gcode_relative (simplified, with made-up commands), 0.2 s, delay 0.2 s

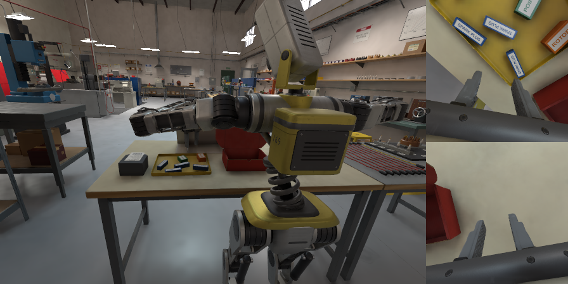R 422 -285 202, 34 0 -94, 0 -100 0, 39. L 373 329 169, -1 0 -100, 62 -78 -1, 50. Base. Camera -512 311 485, 94 -10 -32, -9 -99 5

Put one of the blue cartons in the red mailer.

T2 G91 G1 X12.2 Y-20.6 Z-23.4 A0.2 B0.1 C14.1 S49.7
